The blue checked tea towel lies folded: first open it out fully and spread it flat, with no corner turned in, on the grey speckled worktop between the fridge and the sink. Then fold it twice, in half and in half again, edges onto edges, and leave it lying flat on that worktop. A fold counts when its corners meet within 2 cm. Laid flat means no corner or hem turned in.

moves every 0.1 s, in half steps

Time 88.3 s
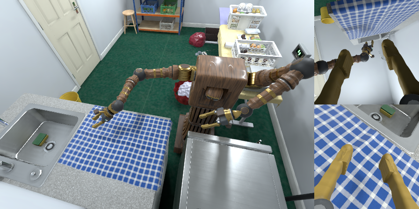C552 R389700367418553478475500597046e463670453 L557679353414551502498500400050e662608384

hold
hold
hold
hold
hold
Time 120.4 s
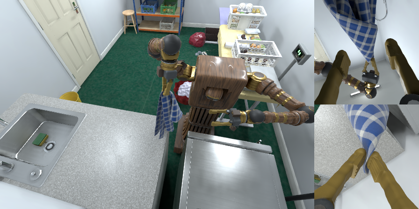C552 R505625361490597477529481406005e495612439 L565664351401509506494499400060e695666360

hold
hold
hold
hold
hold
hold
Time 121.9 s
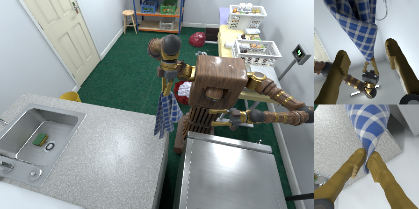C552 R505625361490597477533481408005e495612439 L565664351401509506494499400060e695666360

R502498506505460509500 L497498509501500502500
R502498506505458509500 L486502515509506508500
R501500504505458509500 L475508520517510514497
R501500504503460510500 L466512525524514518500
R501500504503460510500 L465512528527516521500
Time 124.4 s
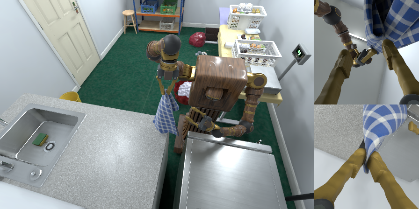C552 R505625361490597476599509496005e493615437 L541673366421447531444544430050e650731376

hold
hold
hold
hold
hold
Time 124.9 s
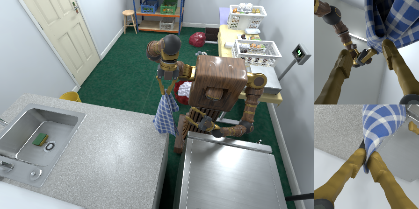C552 R505625361490597476599509496005e493615437 L541673366421447531444544430050e650731376

hold
hold
hold
hold
hold
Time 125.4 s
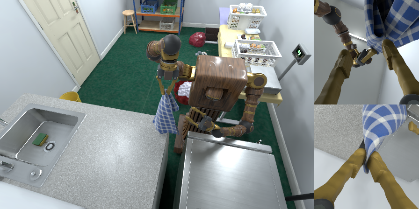C552 R505625361490597476599509496005e493615437 L541673366421447531444544430050e650731376

hold
hold
hold
hold
hold
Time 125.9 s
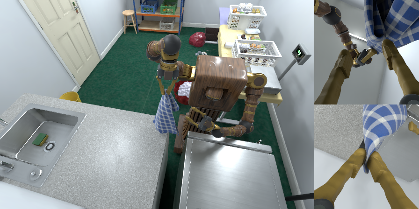C552 R505625361490597476599509496005e493615437 L541673366421447531444544430050e650731376

hold
hold
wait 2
R501498504500498500500 L499498504500500500503
R501498504500490500500 L487496504497500505503e463502509
R501500504500480500500e514498479 L474492504495500512500
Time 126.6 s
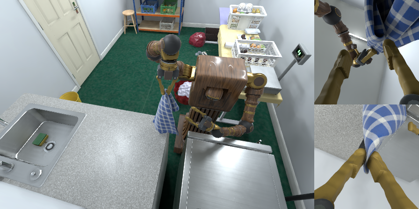C552 R505625361490597476600510498005e493615437 L541673366421447531443543430053e649732377

R502500506500474500500 L466490504493502517500e431496515
R502498506500472500500 L463488507493502517500e433484506
R504498505500470500500 L462486505493500517500e437476500
R503498503500470500500 L462486505493500519504e439472498
R501500504500470500500 L462486505493500519500e438468496
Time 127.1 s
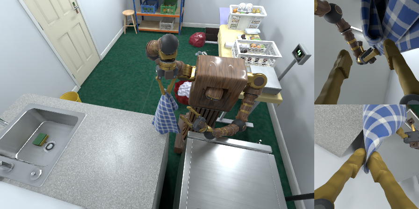C552 R506625361495597475598510518005e492615438 L533671366429439534438532428056e637730379

R503500503500470500500 L462488505491502519500e439462494
R503500503500470500500 L464488505491502517500e439458492
R504498505500472500500 L466488504493500517500e441456493
L476490505495500512500e456464495
R504498505500490500500
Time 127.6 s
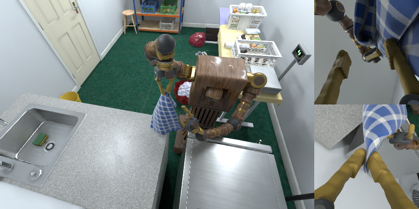C552 R506625361500597474593510536005e491617438 L526669366437433538434521428057e627724379

hold
R503500503
hold
hold
hold
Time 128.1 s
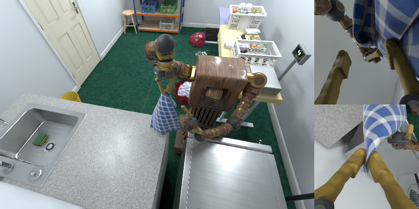C552 R506625361500597475592510539005e491617437 L525669366438432539434519428057e626724378

hold
hold
hold
hold
hold
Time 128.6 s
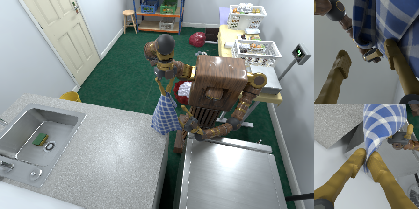C552 R506625361500597475592510539005e491617437 L525669366438432539434519428057e626724378

hold
hold
hold
hold
hold
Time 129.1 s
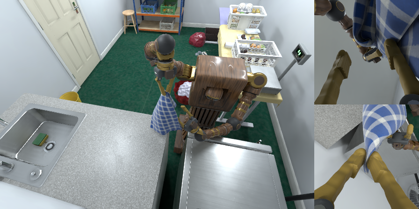C552 R506625361500597475592510539005e491617437 L525669366438432539434519428057e626724378

hold
hold
L495476504500500500503e485474486
L487456506e482458476
L481438508e478446469
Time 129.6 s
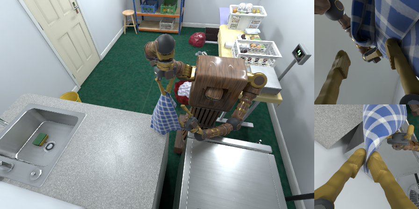C552 R506625361500597475592510539005e491617437 L524667366438432539434519428060e625722377

L478438509498498501500e476442470
L470452520e471448480
L464472532e466458492
L467488535e470470499
R502500506 L477496528e477478501
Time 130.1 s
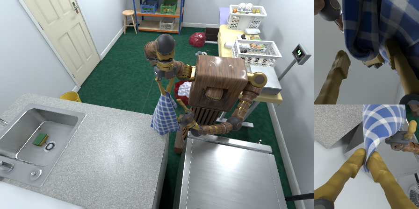C552 R506625361500597475592510539005e491617437 L517657370438432539434518427060e621714374

L485500519e483480499
L490502516e485482498
L493502512e487484498
L497500509
hold
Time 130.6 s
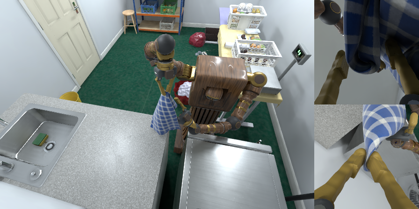C552 R506625361500597475592510539005e491617437 L514658373438432539434519427060e620712374

hold
hold
hold
L504498505500500500485
L504498505498498501470
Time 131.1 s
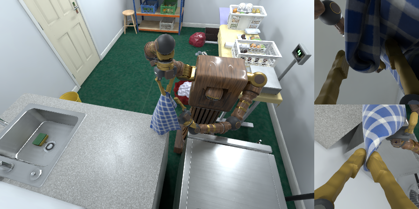C552 R506625361500597475592510539005e491617437 L514658373438432539434519427060e620712374

L504498505
L504498505499498502476
L504498507499498502500
L504498507498498501490
L504498507498498501493
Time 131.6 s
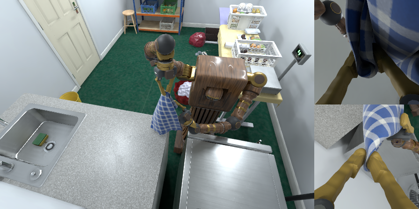C552 R506625361500597475592510539005e491617437 L515658373438431538435517426010e620713374

L504498505496498501495
hold
L504498505496498501500
L504498505498498501500
hold
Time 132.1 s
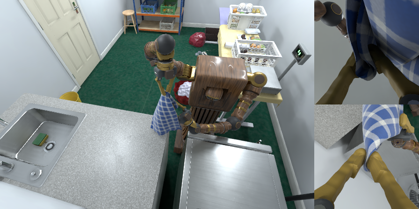C552 R506625361500597475592510539005e491617437 L515658373438432539436515425004e620713374

L501498504500498500490
hold
hold
hold
hold
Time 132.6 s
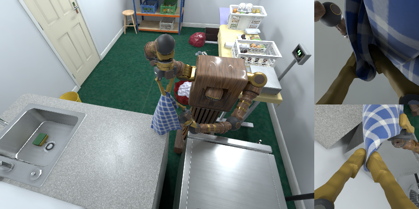C552 R506625361500597475592510539005e491617437 L515658373438432538437515424003e620713374

hold
hold
hold
hold
hold
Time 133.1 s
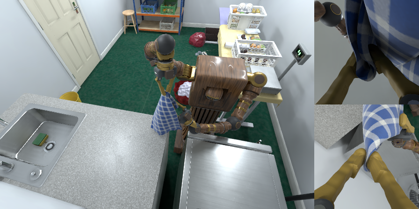C552 R506625361500597475592510539005e491617437 L515658373438432538437515424003e620713374

hold
hold
R494502514496514495500 L504494520496498495500
R486504523493528492500 L508492533492496488500
R478506532490538488500 L509490543488494483500
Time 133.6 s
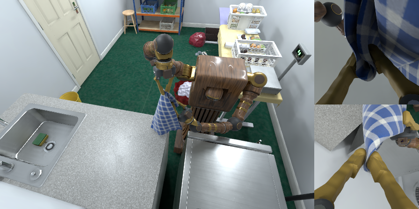C552 R504626363501596472595508530005e489618440 L515657376435435539438516423003e622713373

R477506534490540486500 L509488543488494481500
R476506532490540486500 L510486541488492481500
R476506532491542486495 L508484539487492479500
R477506534491542486500 L510484539485492479500
R477504534491542484500 L509482535486494481500
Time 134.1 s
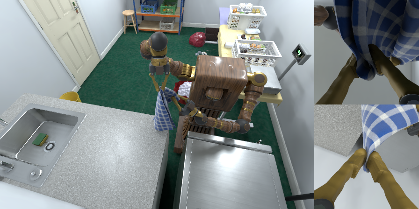C552 R499628369501594465600499500003e483621449 L517654384424449540445517418003e629708366

R477506534491540484500e481520508 L508482533488494481500
R476506532493540483500e483522505 L507480531488494481500
R476506532493540483500 L507480529487494479500
R477504534493542483500 L506480527487492479500
R477504534490542482500 L506478525488492481500
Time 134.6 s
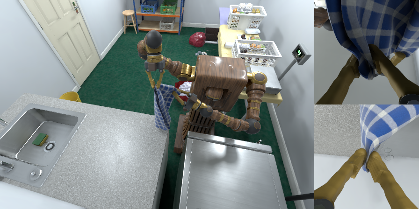C552 R494629374501592460596488473003e478627456 L518651389416463541451517415003e635694358

R475506535490542482500 L503478524486492481500
R476506532490540482500e482528503 L503476522486494481500
R476506532492538480500e480532496 L502476520488494481500
R476506532492538480500e479536492 L501476518487494479500
R475506535492540480500e481534493 L501476516487492479500
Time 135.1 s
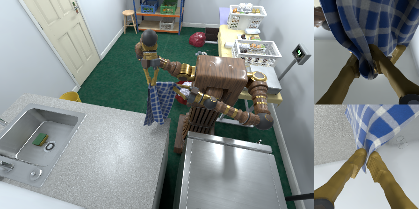C552 R488631381500588453579471446003e473634462 L518646393410480539458515410003e639673354

R477506534492540480500e482532497 L500474515487492479500
R477506534491538478500e485530498 L498472515488492481500
R476506532491538478500e485532500 L495472512486492481500
R475506533491538478500e487530500 L493472511486492481500
R476504532491538478500e489530497 L493472511488492481500
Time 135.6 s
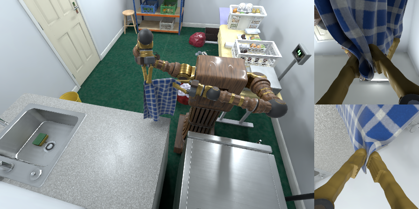C552 R483632388500585447555456430003e469643465 L518641395406497535465512407003e642647358

R477504534490536476500e489530497 L493472511487492479500
R477504534490536476500 L490472509487492479500
R476504532490536476500 L488470508488492481500
R476504532490536476500e492526500 L487470506488494481500
R477506534492536473500e492528500 L485470507488492481500
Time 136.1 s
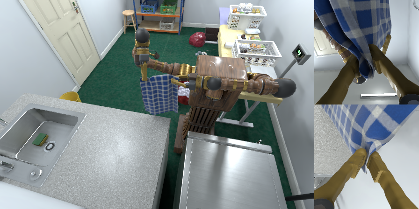C552 R478634394499581441526443422003e467651469 L515635396405514530471509405003e642624371

R476506532492536473500e492530500 L482480503486492481500
R476506532492536473500e494526500 L481492506486492481500
R476504532490534474500 L480502504486492481500
R476506532491534471500 L480506504488492481500
R475504535489534472500 L478508505488492481500
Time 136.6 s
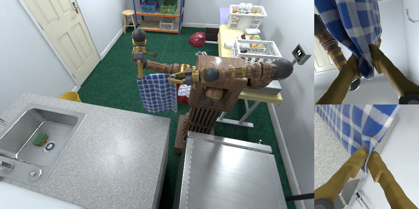C552 R472635400499577436494436424003e465659471 L511634396407529523477503403003e638611387

R476504532490532474500 L478508505488492481500
R484502524494522481500
R493500512496512489500
L501500502498498499500
hold
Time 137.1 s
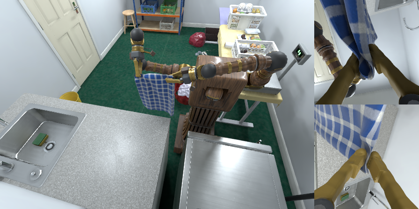C552 R470636403499574433477435428003e465663474 L508636396409537518480500402003e634606396

hold
hold
hold
hold
hold
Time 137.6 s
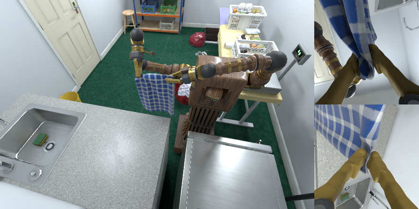C552 R469636403499574433477434428003e465663474 L508636396409537518480500402003e634606396

R501498504
hold
hold
hold
hold
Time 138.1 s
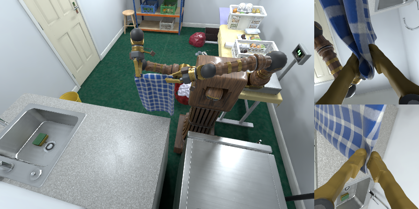C552 R469636403499574433477434428003e465663474 L508636396409537518480500402003e634606396

hold
hold
hold
hold
hold
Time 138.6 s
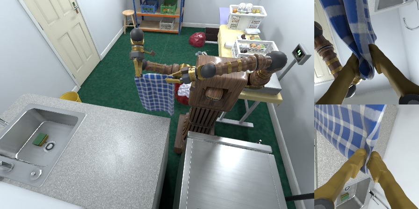C552 R469636403499574433477435428003e465663474 L508636396409537518480500402003e634606396

hold
hold
hold
hold
hold
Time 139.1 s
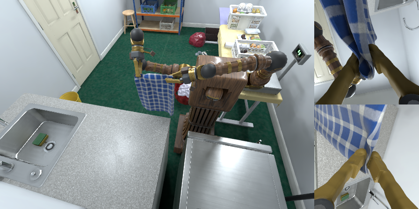C552 R469636403499574433477434428003e465663474 L508636396409537518480500402003e634606396

hold
hold
hold
hold
hold
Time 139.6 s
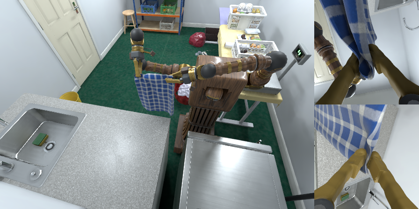C552 R469636403499574433477434428003e465663474 L508636396409537518480500402003e634606396

hold
R506516527498500501500 L511510528
R513536548497500503500 L518526551
R513562555 L518554557499500498500
R510582545e505572538 L514578546
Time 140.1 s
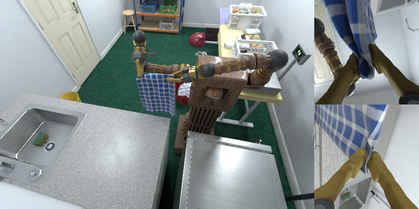C552 R471643410498573431478433429003e465670477 L510642403409538518481500402003e635605397

R506598525506500498500 L508596525
R502608512510500499500 L505604511
R500608508512500498500 L504606507
R500604506510500499500 L504602505
R500574506508500500500 L504572505
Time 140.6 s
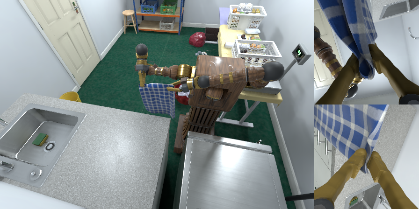C552 R471665412498577436478437425003e469687486 L511663405409538518480500402003e631613387

L503538503
hold
hold
hold
hold
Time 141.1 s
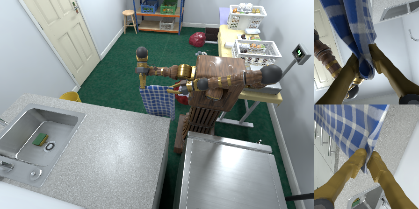C552 R471668412498578437478438424003e470690488 L511667405409538518480500402003e629616384

R501498502
hold
hold
hold
hold
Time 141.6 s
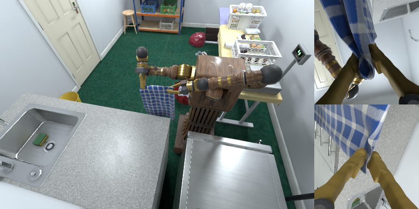C552 R471668412498578437478438424003e470690488 L511667405409538518480500402003e629616385

hold
hold
L503496503501500502500
hold
hold
hold
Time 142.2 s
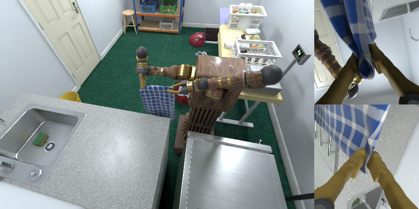C552 R471668412498578437478439424003e470690488 L511667405409538518480500402003e629617384

hold
hold
R492502481 L494500479500496500500
R485508459 L486506456500494500500
R479512439502502501500 L483510438501490502500
R479514433503502503500 L481512433501490502500
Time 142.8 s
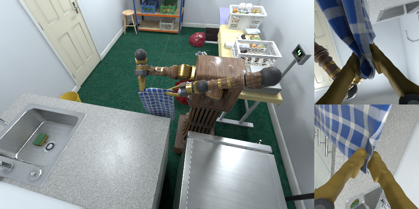C552 R469670406498578438478439424003e469688487 L509668399409538516483500401003e629618382

R481516433503502503500 L483518430501490502500
R480522435503502503500 L483522430500490500500
R479526433503502503500 L482526428500490500500
R479530431506502505500 L482528428500490500500
R480538427506502506500 L483536424498488501500
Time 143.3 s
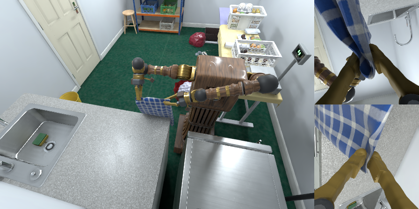C552 R465674393496580440478441422003e467681483 L505672386408537511489501401003e626625377

R480548422506502506500 L484546419499486502500
R480554420509502508500 L482554415499484502500
R479558419509504508500 L482558414501482502500
R479558419509504508500 L482558414501482502500
R479560419507504508500 L483560411499482502500
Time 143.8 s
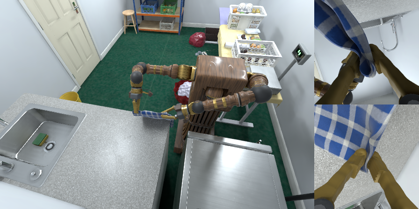C552 R461686374491584447479446418003e464673474 L500684366407536500500501400003e623636371

R480568416507502508500 L484566409499482504500
R482576414507502508500 L484576409498482507500
R481584410506502506500 L486584406499480509500
R481586412506502506500 L486584408499482509500
R482576422 L489576418500484506500
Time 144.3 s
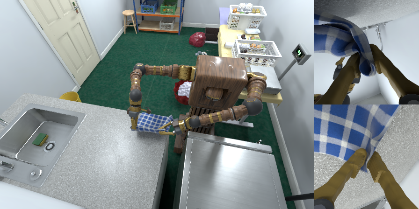C552 R456702355486587452481450415003e464665460 L496700347406532489512501401003e619655365

R484564434 L491564430499488504500
R487554443 L492554440499490502500
R487548450 L494548447498492501500
R491534465 L500532465
hold
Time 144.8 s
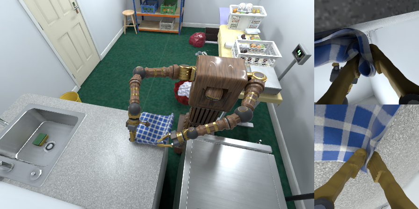C552 R454714342485587453481451415003e465662447 L493712334406531483518501402003e615671365

L505502496
hold
hold
hold
hold
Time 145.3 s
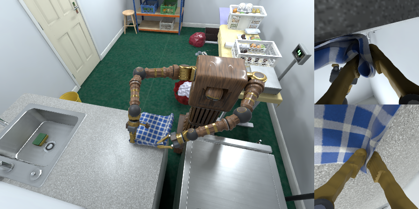C552 R453715341485587452481450415003e465662447 L493713333407531483518500402003e615672365

hold
hold
hold
hold
hold
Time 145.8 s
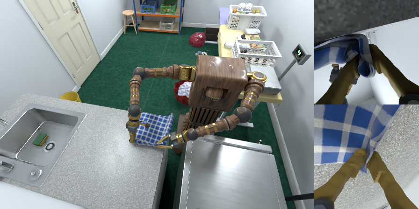C552 R453715341485587452481450415003e465662447 L493713333407531483518500402003e615672365

hold
hold
hold
L507492502498500501518
L509490501498500501539
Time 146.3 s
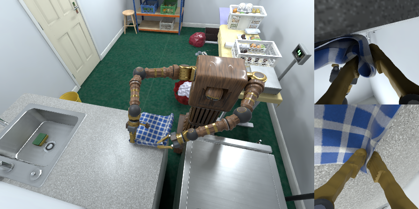C552 R453715341485587452481450415003e465662447 L493713332407531482518500402011e615672365

L509490503
L512488505496500501500
L528478504
L549464502
L564454503
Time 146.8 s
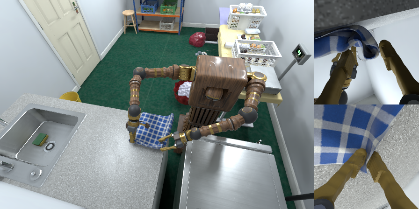C552 R453715341485587452481450415003e465662447 L499709332406530482519498402042e620669362

L567450507502500499500
L556462518513498496500
L545476530527498492504
L536488541536496487500
L532492544541494485506
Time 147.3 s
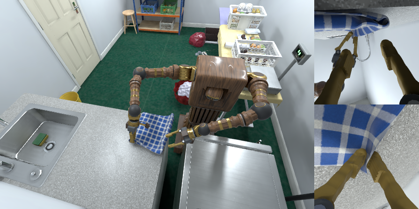C552 R453715341485587452481450415003e465662447 L509704335408536484520510403046e629655360

L532492544541494485500
L532494544542494487500
L534494544542494487500
L535494546541494485504
L535492546541494485500
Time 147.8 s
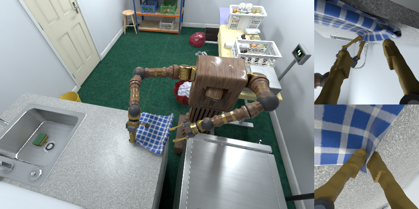C552 R453715341485587452481450415003e465662447 L516702345413549494528538412053e631642364

L530492543540494486500
L522496531529496491500
hold
Le496524489
Le497530484
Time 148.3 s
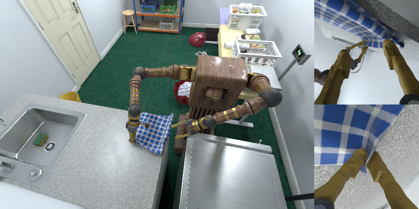C552 R453715341485587452481450415003e465662447 L519702349416554500532550420053e632636366

Re506502465 L501498504e500534481
Le500536481
Le502538480
L501498504e502540479
Le504542478
